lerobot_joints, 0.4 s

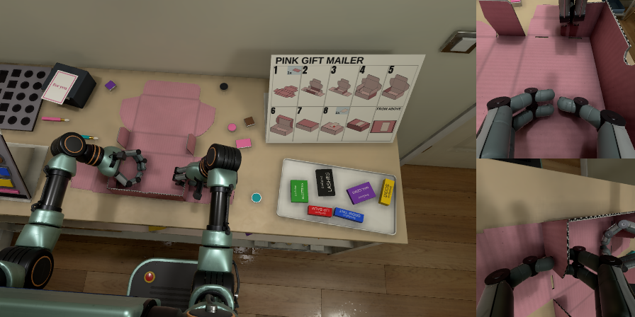R joints 5 -4 92 28 -99 -81, 432 -92 30, -6 52 -85, 10 85 52, 1, tips 0 -10 126, 12 8 131, -12 8 131. L joints 10 -4 79 38 -89 -3, 463 52 12, -2 -67 -75, -100 5 -2, 3, tips 0 11 129, 12 -9 130, -12 -9 130. Torso joints 766. Base. Camera 165 -270 1004, 34 2 -94, 7 -100 0
{"right_j1.pos": 5.4, "right_j2.pos": -3.9, "right_j3.pos": 91.6, "right_j4.pos": 28.0, "right_j5.pos": -99.4, "right_j6.pos": -80.6, "right_grip.pos": 1, "right_thumb_x.pos": 0.0, "right_thumb_y.pos": -10.4, "right_thumb_z.pos": 126.4, "right_index_x.pos": 11.5, "right_index_y.pos": 8.4, "right_index_z.pos": 131.1, "right_middle_x.pos": -11.5, "right_middle_y.pos": 7.9, "right_middle_z.pos": 131.4, "left_j1.pos": 9.7, "left_j2.pos": -4.1, "left_j3.pos": 78.6, "left_j4.pos": 37.8, "left_j5.pos": -89.3, "left_j6.pos": -3.5, "left_grip.pos": 3, "left_thumb_x.pos": 0.0, "left_thumb_y.pos": 11.0, "left_thumb_z.pos": 129.1, "left_index_x.pos": 11.5, "left_index_y.pos": -9.4, "left_index_z.pos": 130.3, "left_middle_x.pos": -11.5, "left_middle_y.pos": -9.2, "left_middle_z.pos": 130.1, "t1.pos": 766.0, "forward.pos": 0.0, "left.pos": 0.0, "turn_left.pos": 0.0}

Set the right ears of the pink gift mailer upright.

{"right_j1.pos": 5.7, "right_j2.pos": -3.8, "right_j3.pos": 91.1, "right_j4.pos": 28.4, "right_j5.pos": -99.3, "right_j6.pos": -80.6, "right_grip.pos": 6, "right_thumb_x.pos": 0.0, "right_thumb_y.pos": -14.5, "right_thumb_z.pos": 127.4, "right_index_x.pos": 11.5, "right_index_y.pos": 12.2, "right_index_z.pos": 131.4, "right_middle_x.pos": -11.5, "right_middle_y.pos": 11.6, "right_middle_z.pos": 131.8, "left_j1.pos": 9.9, "left_j2.pos": -3.8, "left_j3.pos": 75.8, "left_j4.pos": 38.2, "left_j5.pos": -88.3, "left_j6.pos": -4.4, "left_grip.pos": 9, "left_thumb_x.pos": 0.0, "left_thumb_y.pos": 11.0, "left_thumb_z.pos": 129.2, "left_index_x.pos": 11.5, "left_index_y.pos": -9.8, "left_index_z.pos": 130.5, "left_middle_x.pos": -11.5, "left_middle_y.pos": -25.3, "left_middle_z.pos": 141.1, "t1.pos": 765.0, "forward.pos": 0.0, "left.pos": 0.0, "turn_left.pos": 0.0}
